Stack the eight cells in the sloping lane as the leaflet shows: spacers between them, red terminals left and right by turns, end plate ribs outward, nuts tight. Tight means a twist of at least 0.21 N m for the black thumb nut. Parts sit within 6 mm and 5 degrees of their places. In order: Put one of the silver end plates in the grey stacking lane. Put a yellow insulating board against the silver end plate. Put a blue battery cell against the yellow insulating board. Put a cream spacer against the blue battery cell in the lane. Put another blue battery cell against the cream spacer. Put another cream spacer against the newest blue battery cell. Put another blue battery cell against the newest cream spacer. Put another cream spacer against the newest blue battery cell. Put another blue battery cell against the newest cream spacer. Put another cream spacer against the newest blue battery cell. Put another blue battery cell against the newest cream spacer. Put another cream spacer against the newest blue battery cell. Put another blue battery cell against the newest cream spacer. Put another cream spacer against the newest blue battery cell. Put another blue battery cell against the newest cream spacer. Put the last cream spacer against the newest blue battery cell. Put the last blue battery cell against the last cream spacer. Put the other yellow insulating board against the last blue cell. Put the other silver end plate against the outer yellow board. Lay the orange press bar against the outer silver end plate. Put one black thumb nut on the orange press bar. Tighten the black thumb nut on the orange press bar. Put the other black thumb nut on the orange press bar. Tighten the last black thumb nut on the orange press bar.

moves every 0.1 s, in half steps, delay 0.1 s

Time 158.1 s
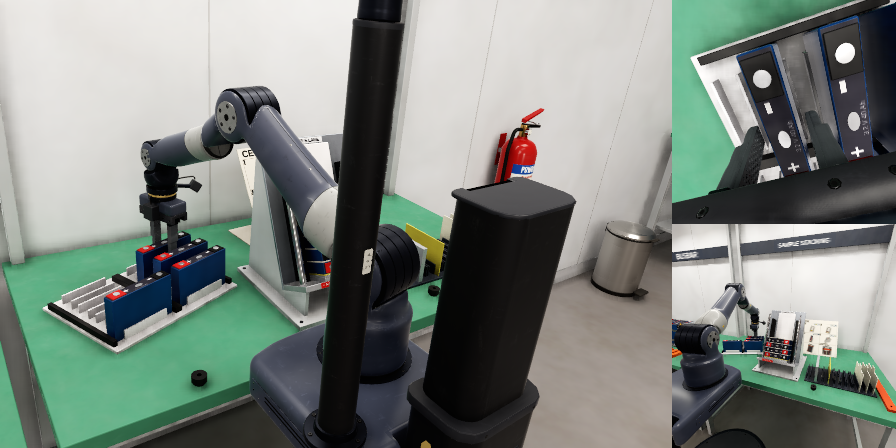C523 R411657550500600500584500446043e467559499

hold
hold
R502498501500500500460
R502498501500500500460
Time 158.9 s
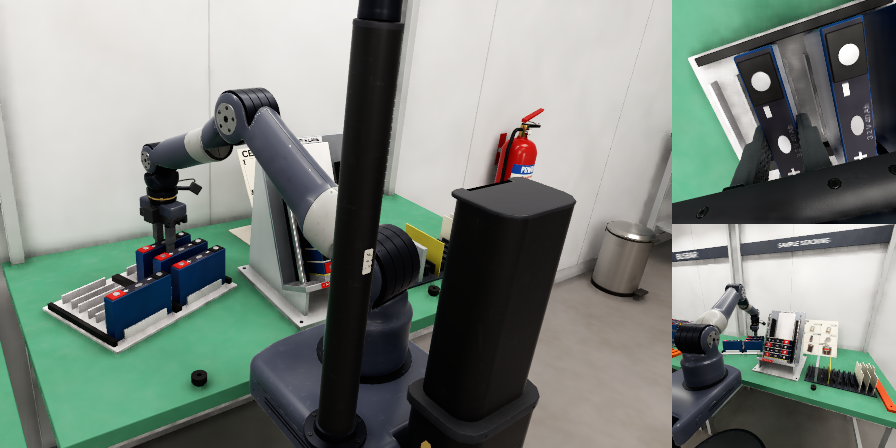C523 R411658550500600500584500446027e467560499

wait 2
R502488499
R502476499
R502456501
R502440501
R502430501501500502500
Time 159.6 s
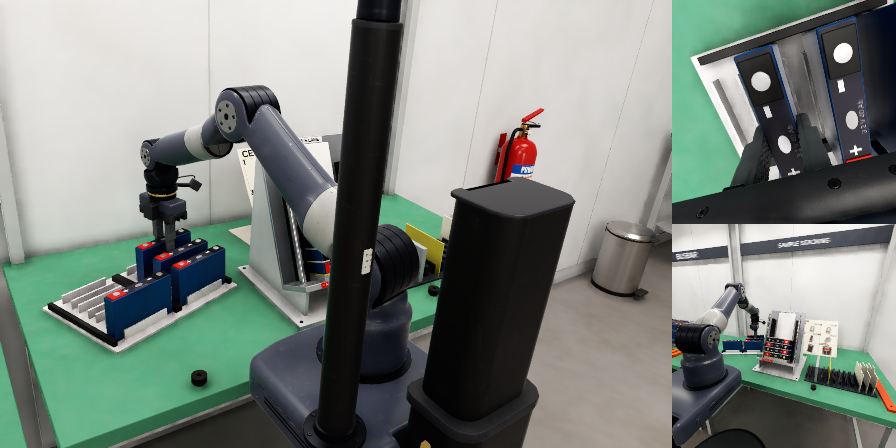C523 R411654550501600500584499446027e467558499

R502426499
R504428499499500504500
R504430501498498506500
R508420500498494514500
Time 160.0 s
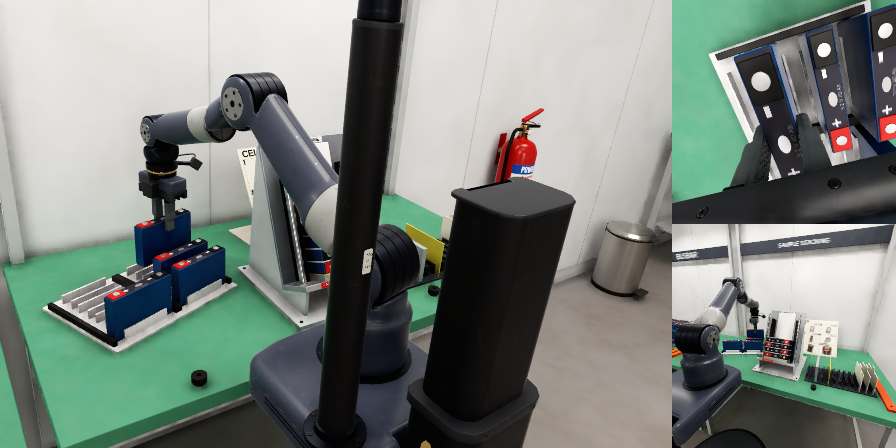C523 R412641549499600500584500446027e471552496

R516414496497490520500
R524410496495490526500
R528410495494488528500
R535414495496488528500
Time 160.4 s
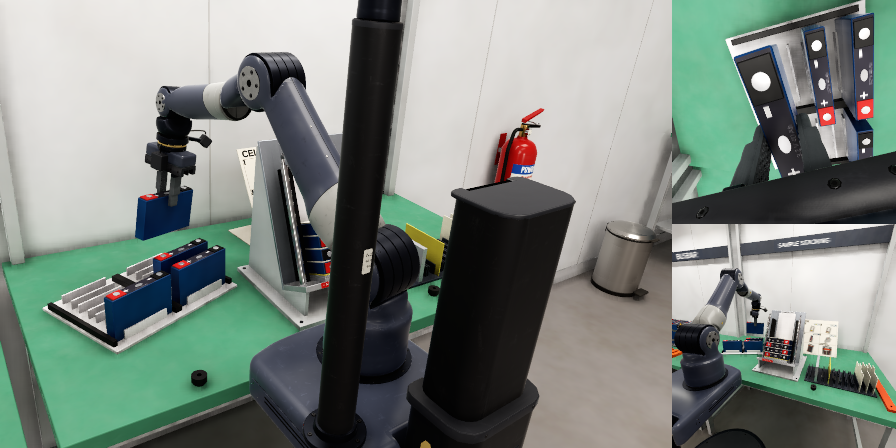C523 R414624549485599496586511451027e479541493

R541418495499490527500
R543416493499490527500
R544416491501492525500
R547418488503494526500
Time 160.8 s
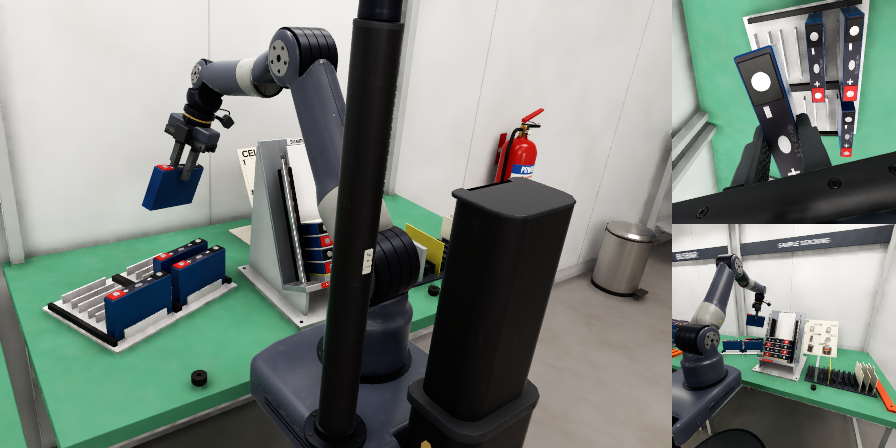C523 R422607548466594492586527458027e492530488

R550424485506494524500
R553426481506496522500
R555426482509498521500
R559430483511500522500
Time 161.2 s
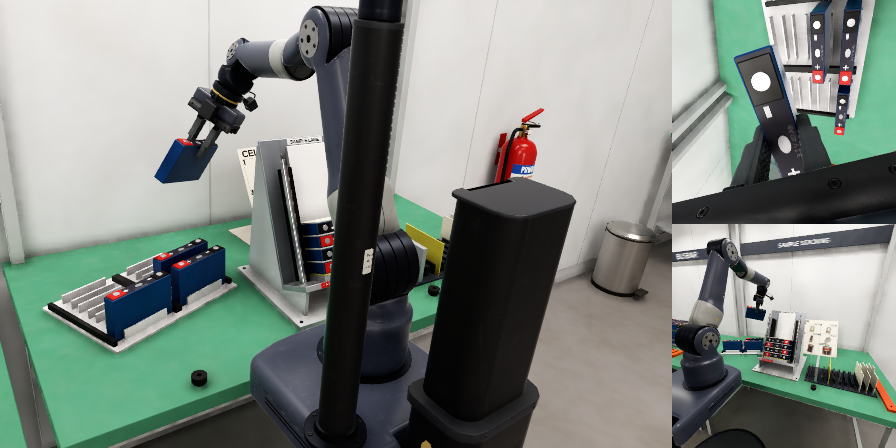C523 R432591545451587494582544463027e505521479

R561438482511500522500
R566444479511502522500
R570448478511504522500
R574454479510504524500
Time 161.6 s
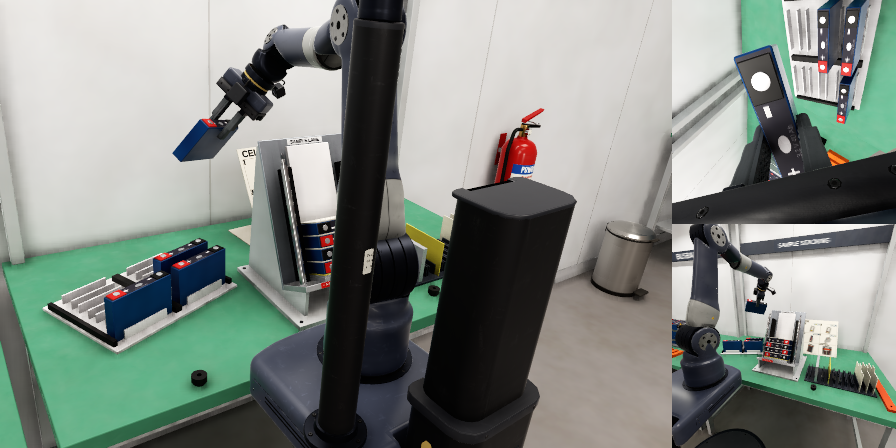C523 R444579541438578501574559467027e516515466

R578462480510506524500
R580470481511508522500
R582474481513510522500
R585482484514512525500
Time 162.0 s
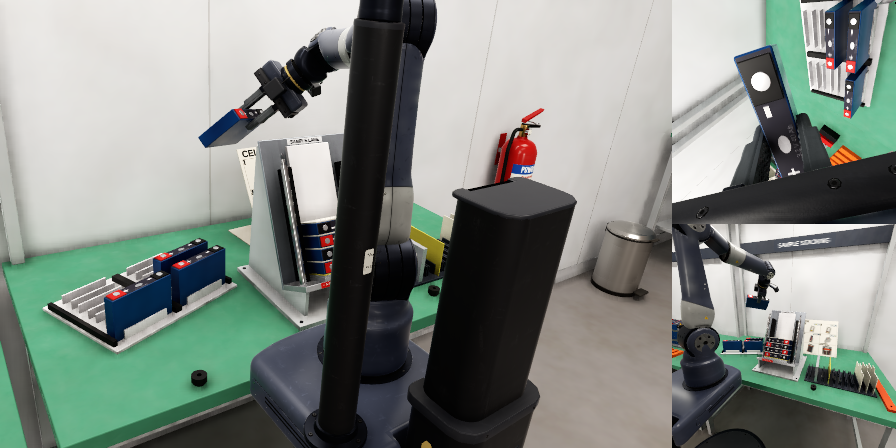C523 R461571537426567509561573469027e524512452

R585490486514516523500
R585498492514520518500
R584504496514522516500
R583518500513524512500
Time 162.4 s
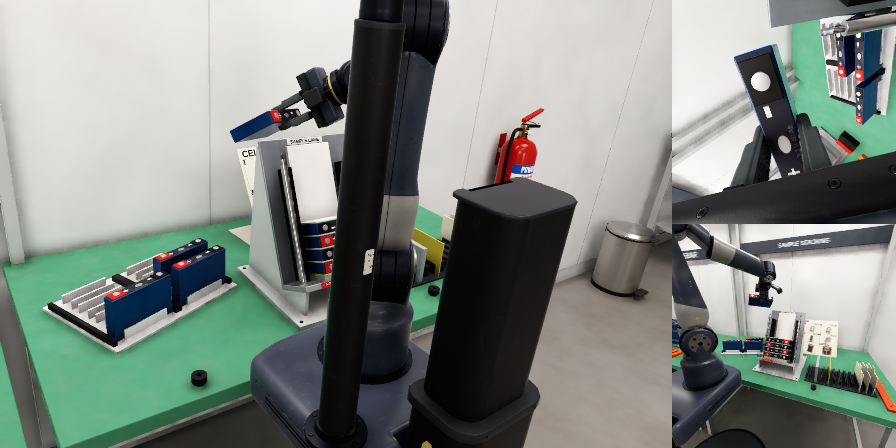C523 R479569534419553525546584471027e526512440

R581530502509528507500
R574544502504528501500
R572554503501528496500
R563564503498526493500
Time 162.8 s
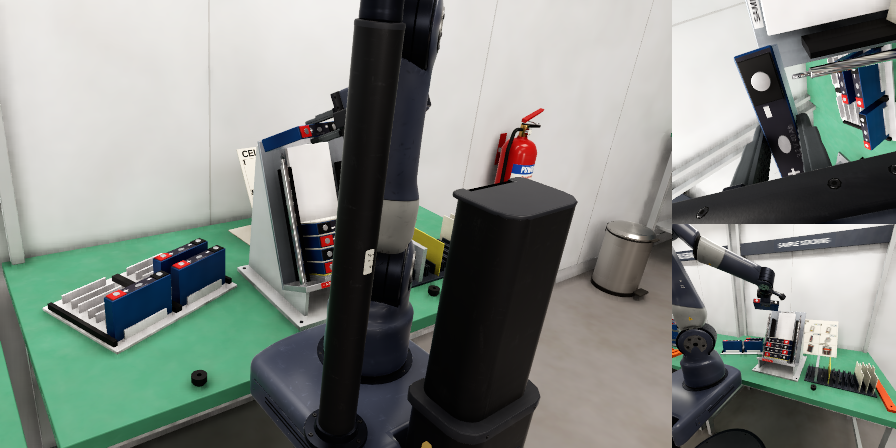C523 R497576535424547545536588469027e523512434

R559570504494526492500
R555572505494526492500
R554574507496526491500
R546570507498522491500
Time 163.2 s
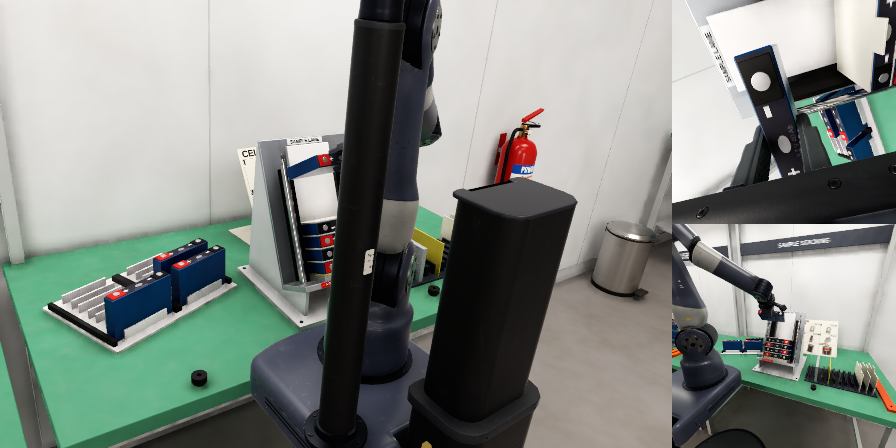C523 R510591536438553557535584459027e523512436

R539566509498520491500
R531554509500516494500
R522538504501510496500
R510516501501506498500
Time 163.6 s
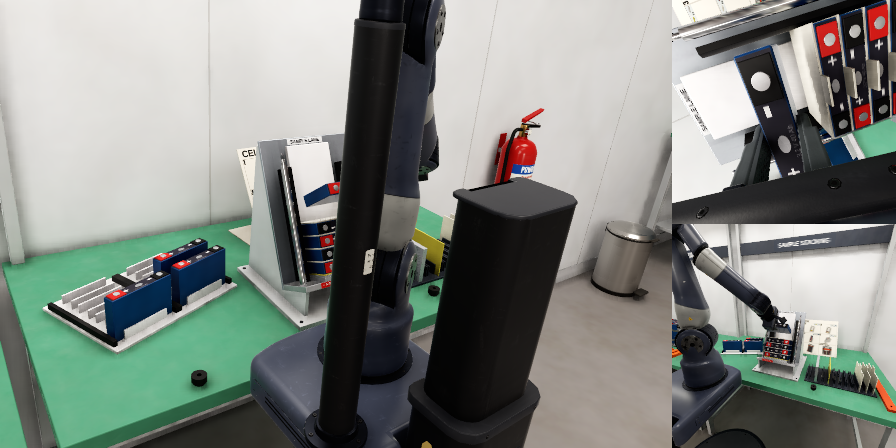C523 R518606538451558565534581453027e526512444

hold
hold
hold
R500494500503498503500
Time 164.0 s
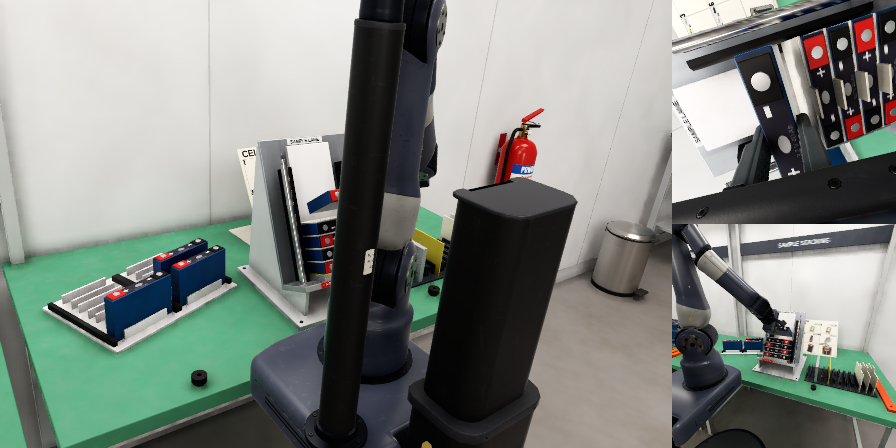C523 R520608538454559566534581451027e526512445

hold
R499498502
R495504505
R489512511503500503500
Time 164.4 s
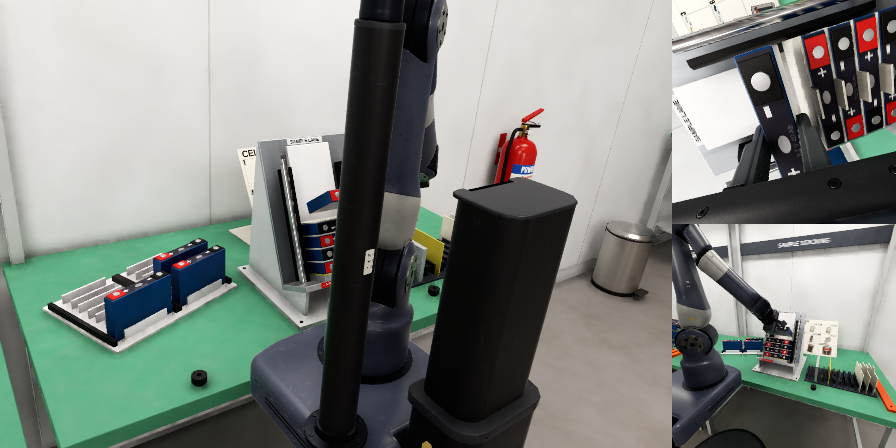C523 R519609538453559566534581452027e526512446

R483520518
R481522522
R481518522501500502500
R484516520
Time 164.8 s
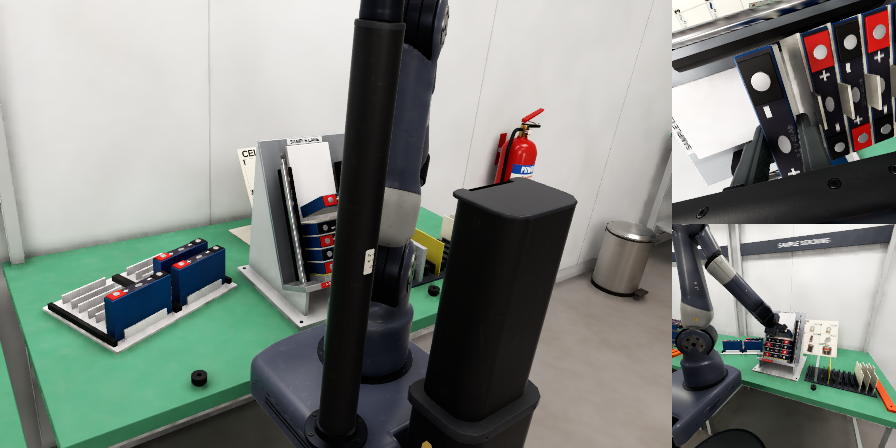C523 R515614543453558567533582453027e529512453

R484512519
R485512517
R486510515
R486506513
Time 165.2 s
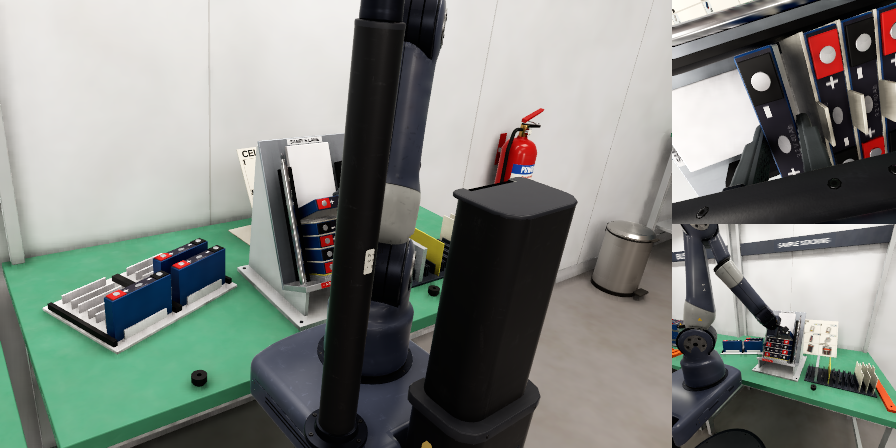C523 R513618547454558567533582453027e530513461

R489502509
R493500504
hold
hold
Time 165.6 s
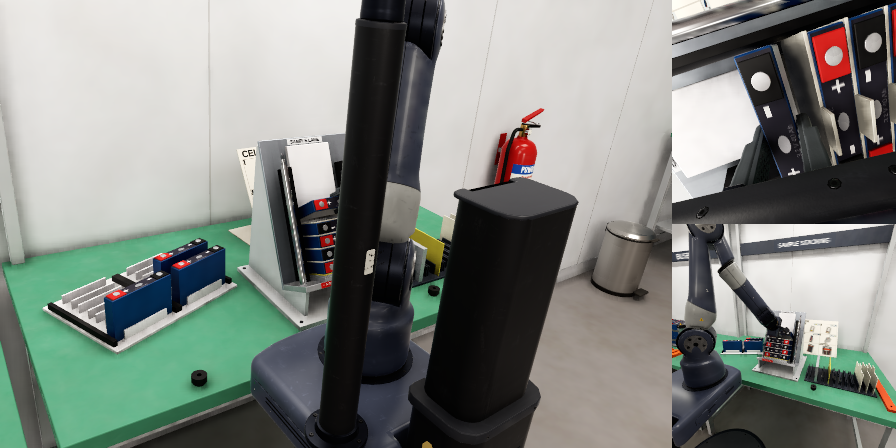C523 R511619549453558567533582453027e530514465

R496500501500500500514
R496500501500500500506
R496498499
R503490488
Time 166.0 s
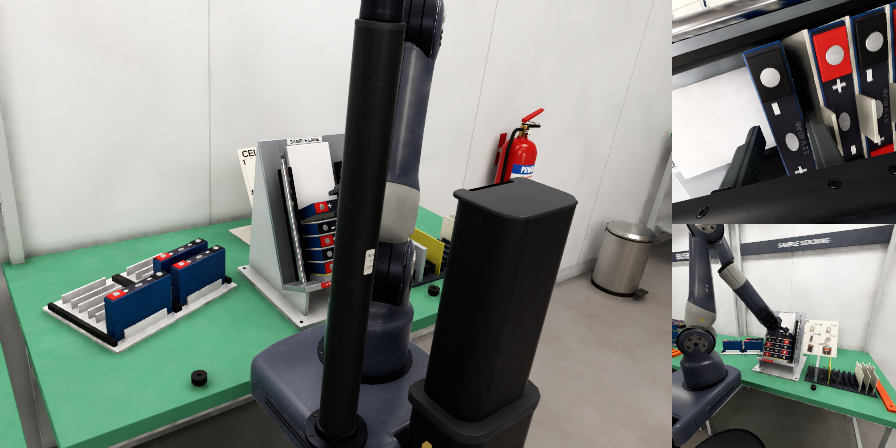C523 R511619549454558567533581453036e530514465

R512480478
R521472469
R526468466
R520474472
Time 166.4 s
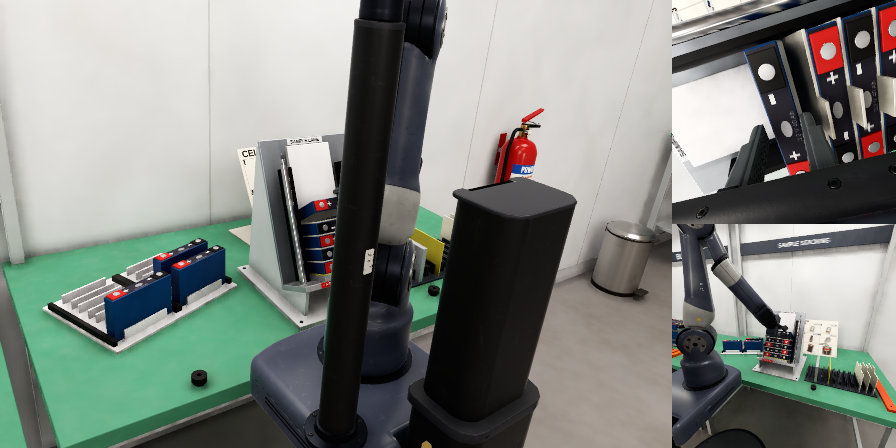C523 R514615545453558567533582453033e529513459

R513486483
R506494493
hold
hold
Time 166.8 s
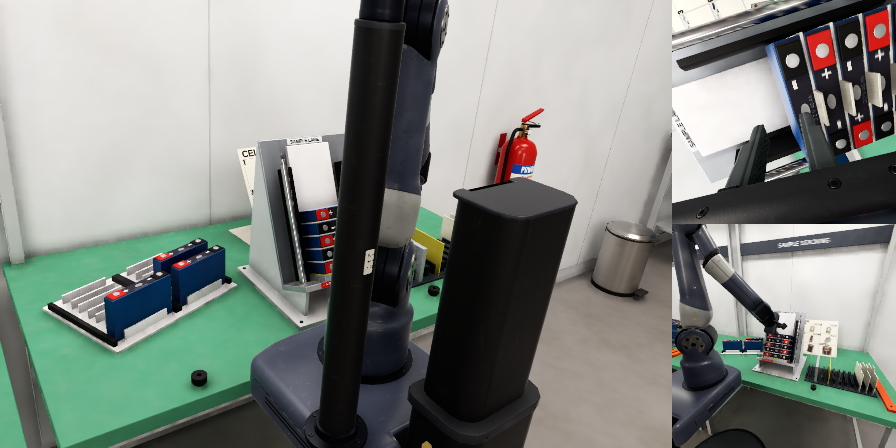C523 R516612541453558567533582453033e528512452

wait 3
R498500501
hold
R500500500
hold
hold
R500496500
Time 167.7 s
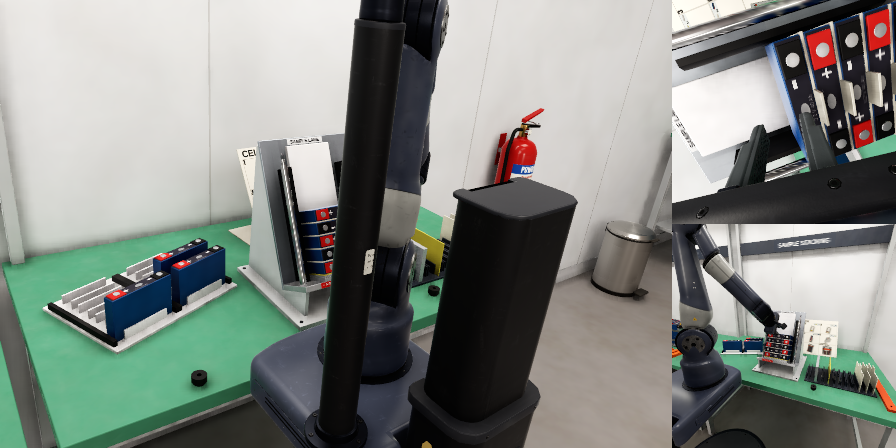C523 R516612541453558567533582453033e528512452

R500484500e501484502
R500468500e501466504
R500454500e500456500
R500446500e496456491
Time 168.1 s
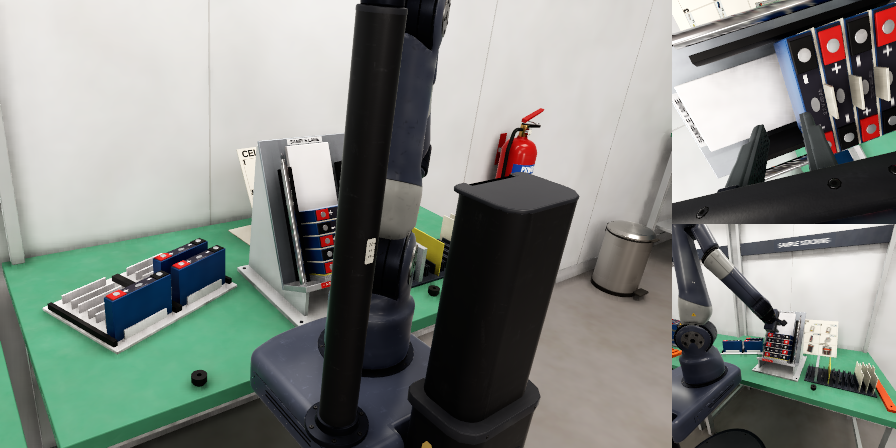C523 R516607541453558567533582453033e528508452

R500446500e496456491
R500456500e500458500
R500458500e501458502
R500460500e501458504
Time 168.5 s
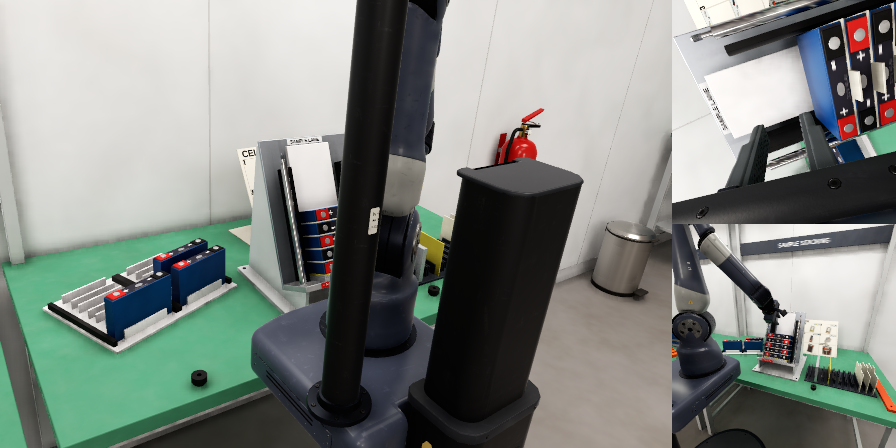C523 R516596541453558567533582453033e528499450

R500468500e505458514
R500484500
hold
hold
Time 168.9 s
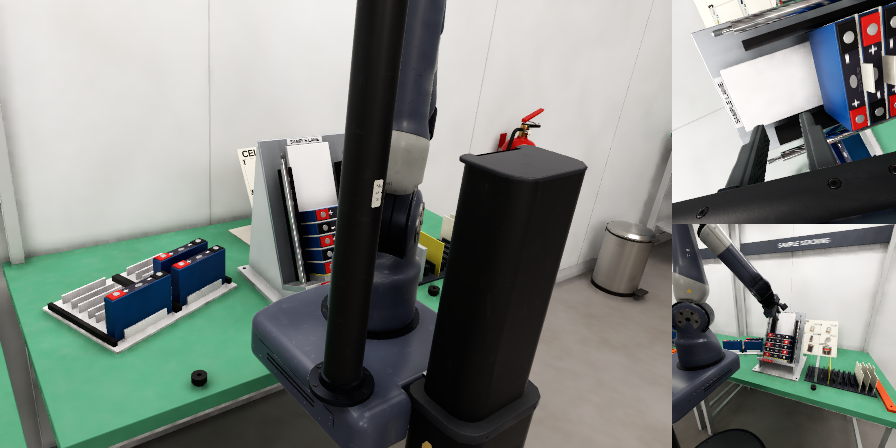C523 R516591541453558567533582453033e528491452

hold
hold
hold
B498493500
B495479500
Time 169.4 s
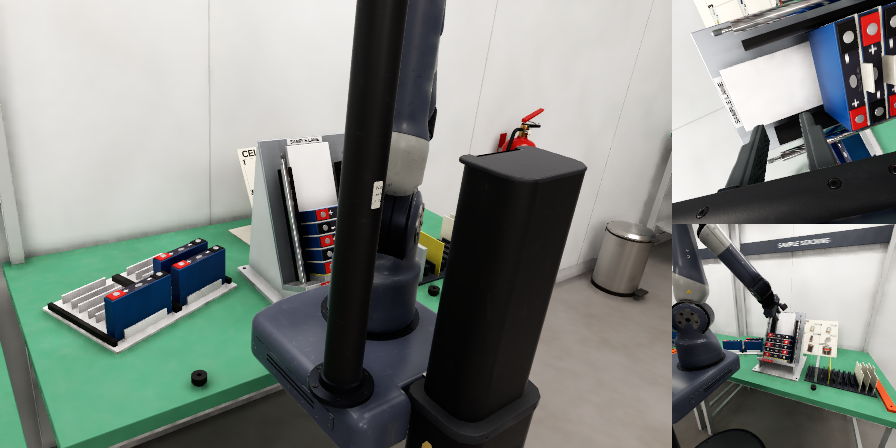C523 R516591541453558567533582453033e528491451

B491464500
B489456500
B490458500
B492467500
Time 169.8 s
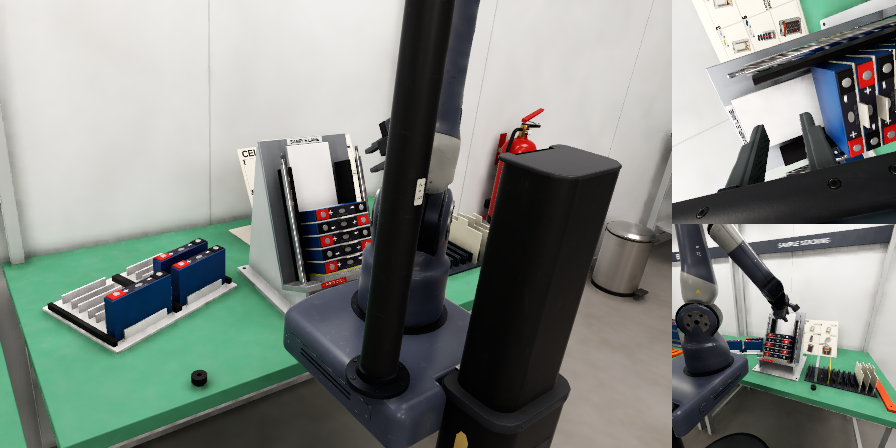C523 R531591548453558567533582453033e541491457

B495482500
hold
R493498496500500500500
hold
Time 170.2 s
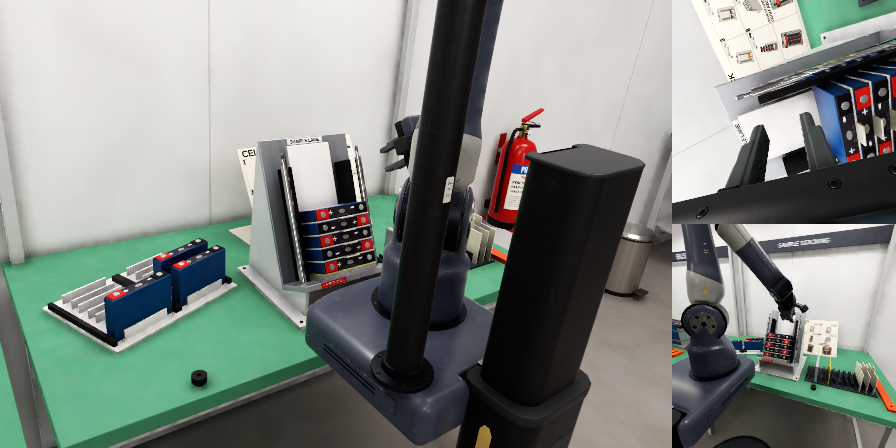C523 R537591550453558567533582453033e549491460

hold
hold
hold
R503500503497504503500
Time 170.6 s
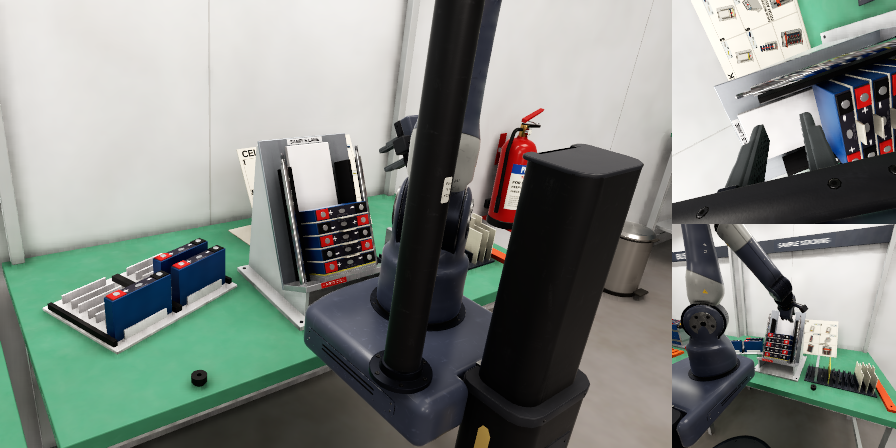C523 R537590550453558567533582453033e549491460

R509502507492508506500
R520506512487514511500
R528510518482520514497
R537516531479524515507
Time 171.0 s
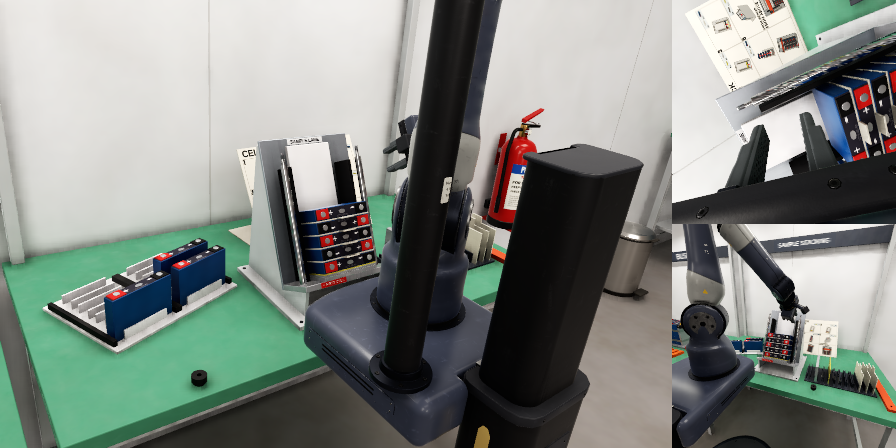C523 R540591552455560566524580444033e550491462

R547522540477526516497
R553528548477526516500
R558532551479524515497
R563532557479524515500
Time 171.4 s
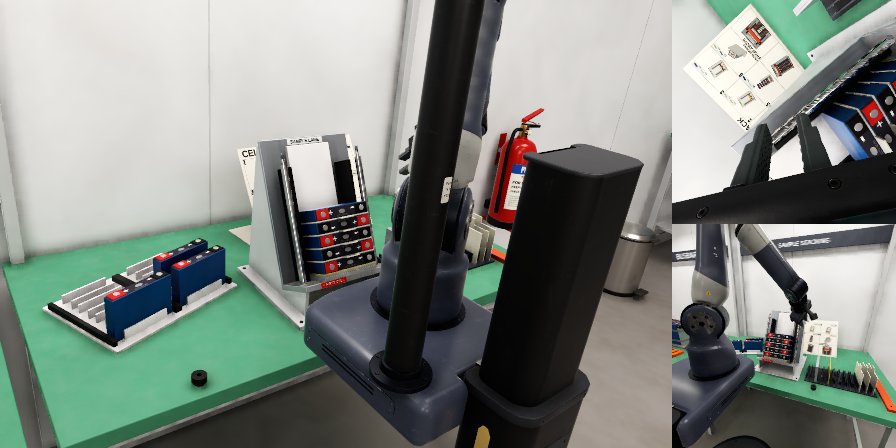C523 R550597561459566564503570429024e554493472

R566534562479526517497
R566534562481526516500
R568538562482526514500
R568540562482526514500
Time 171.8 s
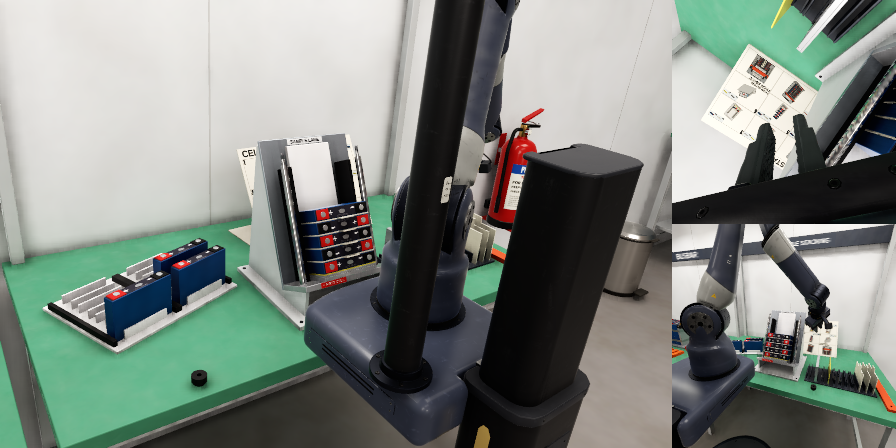C523 R565604575463570560481558421021e562498487

R564540559482524514500
R566544560481524516500
R566546560481526516503
R564544559484526514500
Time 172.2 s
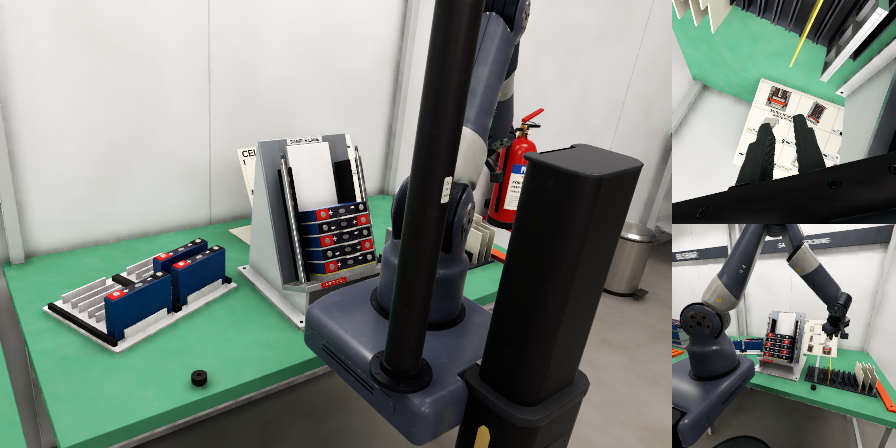C523 R579614588465575556460542418021e571508501

R564542559484526514500
R563544559482528514500
R559544556482528514503
R554546552482528514503
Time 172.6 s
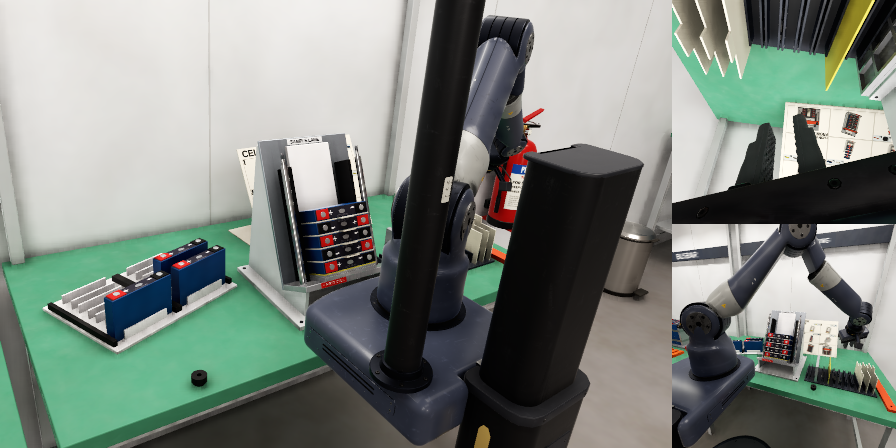C523 R593624601467579552441526424021e580521513

R551548547481528516495
R542548536484528514500
R534550528484526514500
R521548520487520511500
